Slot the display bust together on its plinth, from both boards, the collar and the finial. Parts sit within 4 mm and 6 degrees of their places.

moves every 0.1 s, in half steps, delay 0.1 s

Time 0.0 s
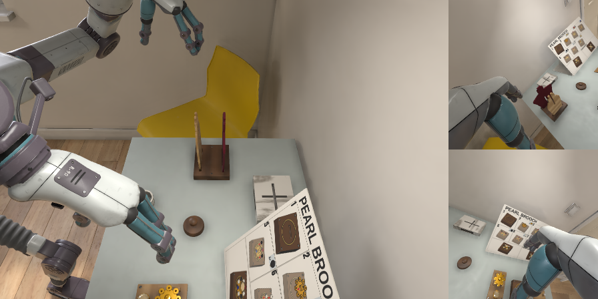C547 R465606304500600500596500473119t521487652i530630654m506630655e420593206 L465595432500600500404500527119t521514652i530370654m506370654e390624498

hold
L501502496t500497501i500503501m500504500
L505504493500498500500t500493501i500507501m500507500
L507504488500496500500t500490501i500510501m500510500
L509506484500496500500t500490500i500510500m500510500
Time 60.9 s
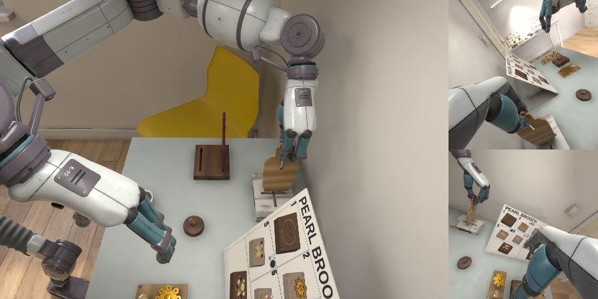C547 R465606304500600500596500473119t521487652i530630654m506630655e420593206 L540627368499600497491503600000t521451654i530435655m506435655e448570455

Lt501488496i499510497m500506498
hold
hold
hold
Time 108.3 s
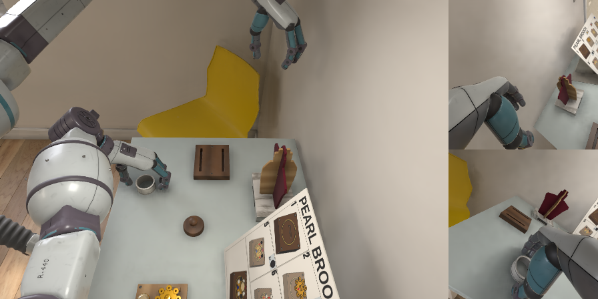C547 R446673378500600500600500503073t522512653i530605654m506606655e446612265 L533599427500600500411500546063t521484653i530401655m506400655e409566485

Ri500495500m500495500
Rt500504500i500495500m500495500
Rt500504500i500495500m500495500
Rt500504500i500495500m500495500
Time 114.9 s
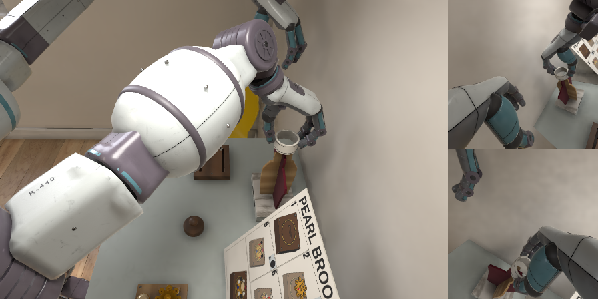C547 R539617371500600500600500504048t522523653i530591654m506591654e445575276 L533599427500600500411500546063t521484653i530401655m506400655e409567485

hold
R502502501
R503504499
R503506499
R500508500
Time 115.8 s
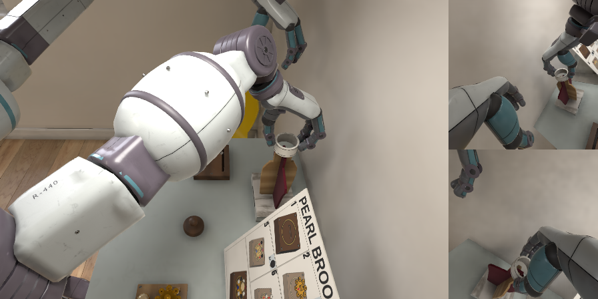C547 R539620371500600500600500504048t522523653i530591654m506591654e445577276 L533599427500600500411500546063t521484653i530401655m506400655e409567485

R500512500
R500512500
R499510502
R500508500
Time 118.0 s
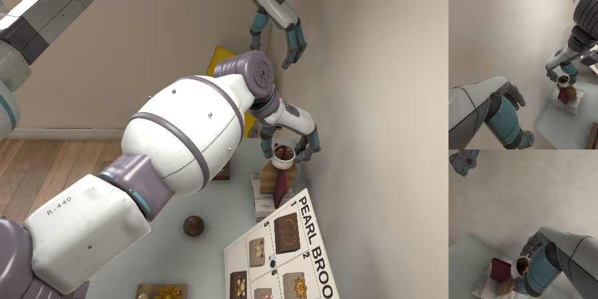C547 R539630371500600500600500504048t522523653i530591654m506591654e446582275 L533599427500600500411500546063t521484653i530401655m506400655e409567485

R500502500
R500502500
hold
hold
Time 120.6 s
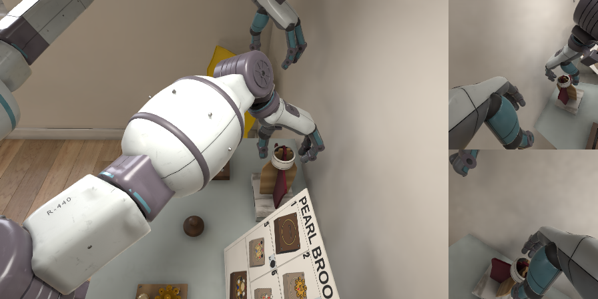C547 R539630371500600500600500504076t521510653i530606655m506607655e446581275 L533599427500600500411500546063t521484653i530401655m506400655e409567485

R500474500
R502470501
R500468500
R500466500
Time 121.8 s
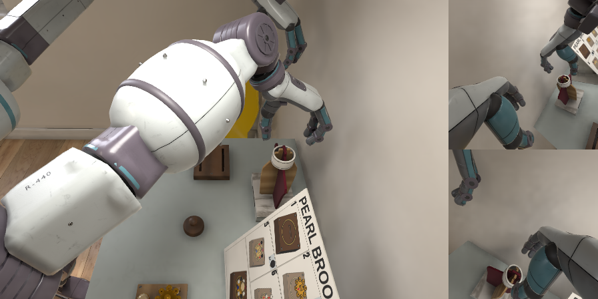C547 R539615371500600500600500503076t521510653i530606655m506607655e444574277 L533599427500600500411500546063t521484653i530401655m506400655e409567485

R500500500
Rt500503500i500498500m500498500
R494500498t500506500i500495500m500495500
R486500497m500491500
R481500494t500505500i500495500m500495500
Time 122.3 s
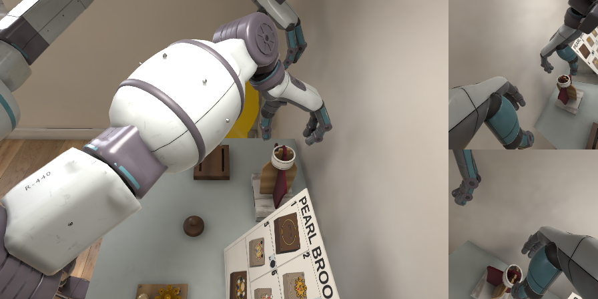C547 R539615371500600500600500504072t521512653i530604655m506605655e444574276 L533599427500600500411500546063t521484653i530401655m506400655e409567485

R479498494t500504500i500495500m500495500
R474498494i500495500
R470498494t500499500i500499500m500499500
R468500494t500503500i500498500m500498500
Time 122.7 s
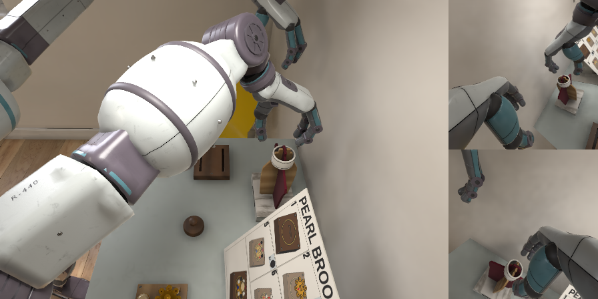C547 R533615369501600500600499504059t522518653i530597655m506597655e443572271 L533599427500600500411500546063t521484653i530401655m506400655e409567485

R466500493t500501500i500499500m500499500
R462500493
R460498493t500501500
R456498491
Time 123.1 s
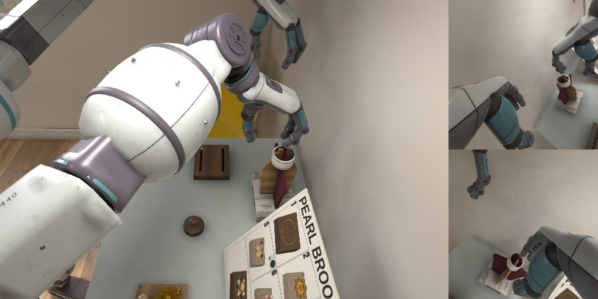C547 R527615368501600500600499503057t522519653i530596655m506596655e443571266 L533599427500600500411500546063t521484653i530401655m506400655e409567485

R455498489
R452502490
R452504490
R453508488
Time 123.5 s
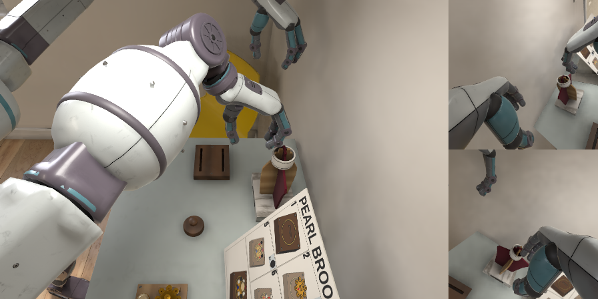C547 R517614366501600500600499503056t522520653i530596655m506596655e441570260 L533599427500600500411500546063t521484653i530401655m506400655e409567485

R453512483
R454520480
R456524480
R459530479
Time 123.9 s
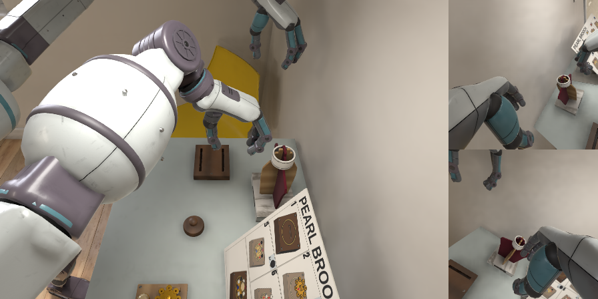C547 R506618363501600500600499503056t522520653i530596655m506596655e439570251 L533599427500600500411500546063t521484653i530401655m506400655e409567485

R463534479
R467538476
R468538477
R468538477
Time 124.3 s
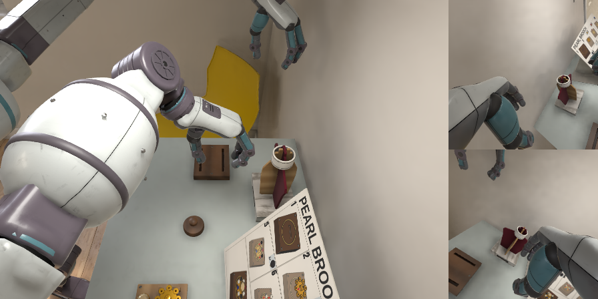C547 R498625358501600500600499504056t522520653i530596655m506596655e438573244 L533599427500600500411500546063t521484653i530401655m506400655e409567485

R470538477
R471538476
R471538476
R472538478
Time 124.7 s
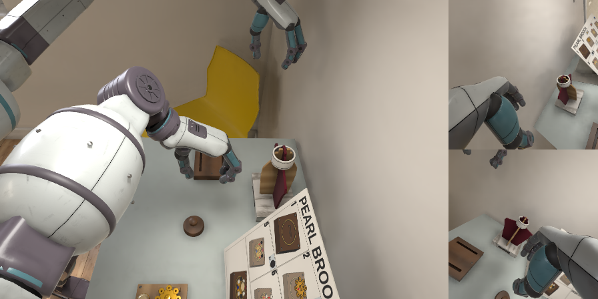C547 R493632354501600500600499504056t522520653i530596655m506596655e437576240 L533599427500600500411500546063t521484653i530401655m506400655e409567485

R476538480
R479540483
R482540486
R485540490
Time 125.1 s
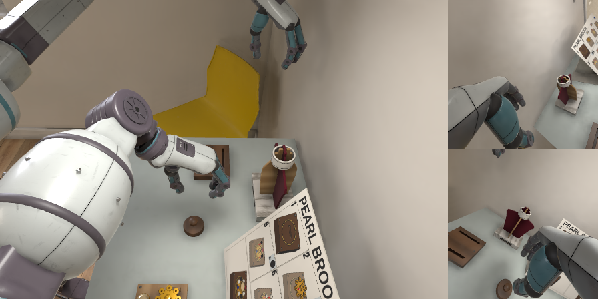C547 R487640349501600500600499504056t522520653i530596655m506596655e436580235 L533599427500600500411500546063t521484653i530401655m506400655e409567485

R488540491
R492538493
R493536495
R496534499
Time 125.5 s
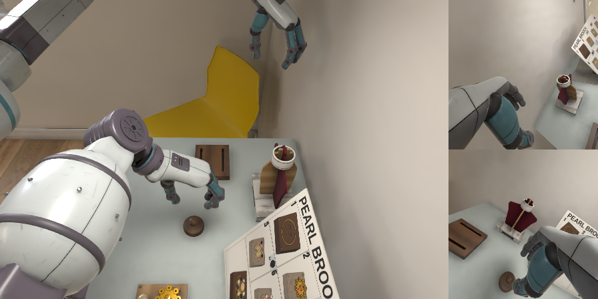C547 R485649347500600500600500504056t522520653i530596655m506596655e436585232 L533599427500600500411500546063t521484653i530401655m506400655e409567485

R498532499
R498528499
R501524498
R501522498
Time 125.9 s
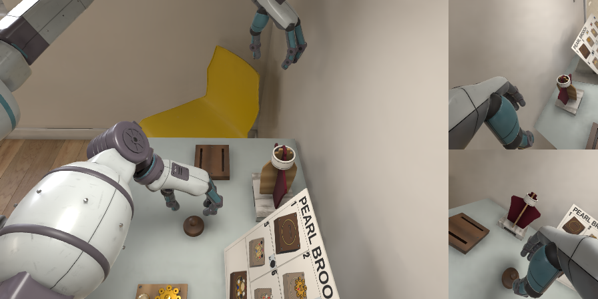C547 R484656347500600500600500504056t522520653i530596655m506596655e436589232 L533599427500600500411500546063t521484653i530401655m506400655e409567485

R500518500
R499510502
hold
R500500500
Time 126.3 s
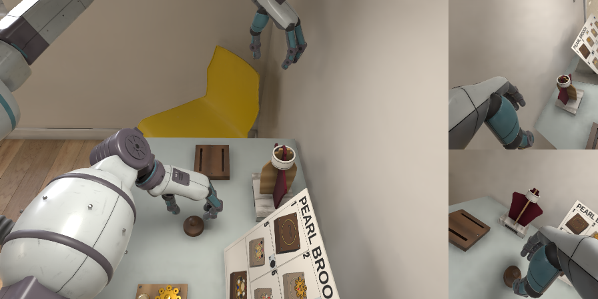C547 R484659347500600500600500503056t522520653i530596655m506596655e436590232 L533599427500600500411500546063t521484653i530401655m506400655e409567485

hold
Rt500502500i500498500m500498500
R500502500t500505500i500495500m500495500
R502506501i500495500m500495500
R502512501t500504500i500495500m500495500
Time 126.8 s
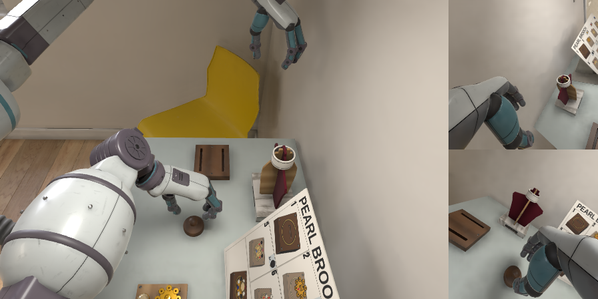C547 R484659347500600500600500504050t522523653i530593655m506593655e436590232 L533599427500600500411500546063t521484653i530401655m506400655e409567485

R501516498t499500500i500499500m500499500
R498518499t500504499i500497499m500498499
R500518500t500501500i500499500m500499500
R500520500t500501500
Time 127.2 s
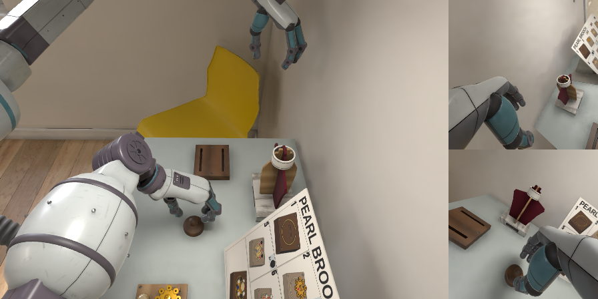C547 R484663347500600500600500504042t522526653i530589654m506589654e437593233 L533599427500600500411500546063t521484653i530401655m506400655e409567485

R500520500t500504500i500498500m500498500
R500520500t500501500i500499500m500499500
R500518500e502504501
R500518500i500501500m500501500
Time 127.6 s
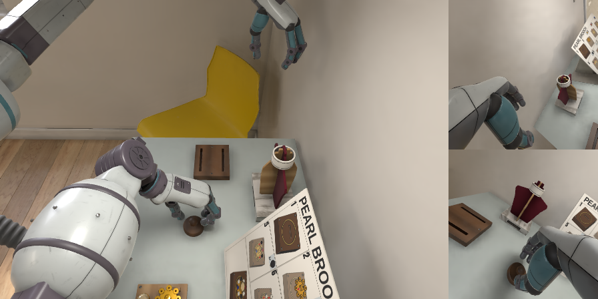C547 R484667347500600500600500504040t522528653i530588654m506588654e437595233 L533599427500600500411500546063t521484653i530401655m506400655e409567485

R500516500
R500512500
R500510500
hold
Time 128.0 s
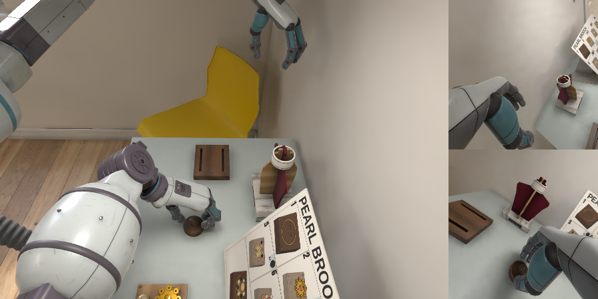C547 R484670347500600500600500503041t521527653i530589654m506589654e437596233 L533599427500600500411500546063t521484653i530401655m506400655e409567485

hold
hold
Rt500503500i500497500m500497500
Rt500505500i500496500m500495500
Ri500496500m500495500
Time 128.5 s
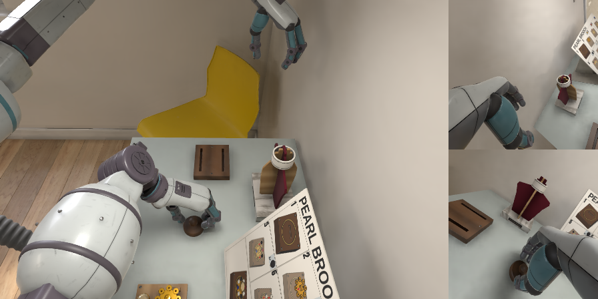C547 R484670347500600500600500504039t522528653i530587654m506587654e437596233 L533599427500600500411500546063t521484653i530401655m506400655e409567485

Rt500504500i500496500m500495500
Rt500504500i500496500m500495500
Rt500504500i500496500m500495500
Rt500504500i500496500m500495500
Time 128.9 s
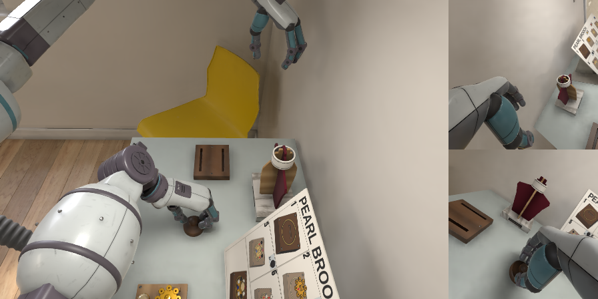C547 R484670347500600500600500504027t522534653i530582654m506581654e437596233 L533599427500600500411500546063t521484653i530401655m506400655e409567485

Rt500504500i500496500m500495500
Rt500504500i500496500m500495500
Rt499504500i500496500m500495500
Rt499504500i500496500m500495500
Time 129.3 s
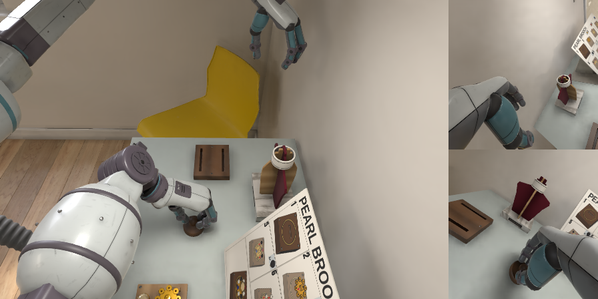C547 R484670347500600500600500504016t522539653i530576654m506574655e437596233 L533599427500600500411500546063t521484653i530401655m506400655e409567485

Rt500499500i500495500m500500499
Ri500495500
Ri500495500
Rt500505499i500500499m500498500
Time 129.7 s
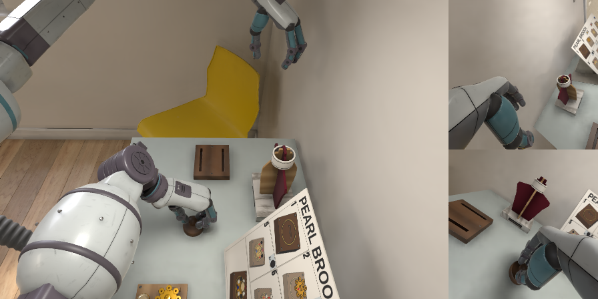C547 R484670347500600500600500504015t522537654i530571655m506574654e437596233 L533599427500600500411500546063t521484653i530401655m506400655e409567485

Rt500510498i500499499m500497500
Rt500507499i500501500m500498500
R500496500t500506499i500498500m500497499
R500490500t500506499i500496499
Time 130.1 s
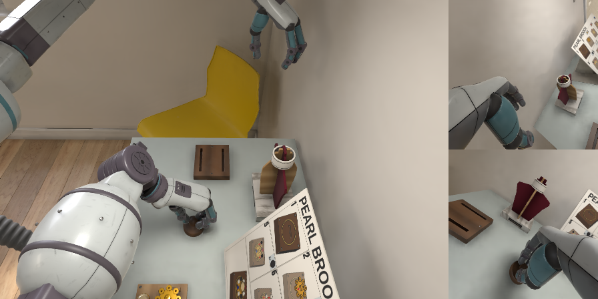C547 R484670347500600500600500504013t522540653i530572655m506574655e437596233 L533599427500600500411500546063t521484653i530401655m506400655e409567485

R500484500t500506498m500496498
R500480500
R500478500i500498499
R500476500
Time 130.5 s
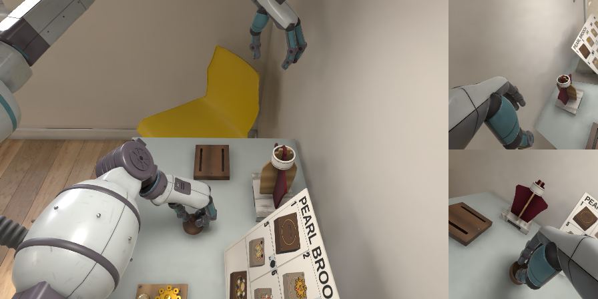C547 R484666347500600500600500504012t522540653i530571654m505574654e437594233 L533599427500600500411500546063t521484653i530401655m506400655e409567485

R500472500
R501468498
R501464498
R500462500
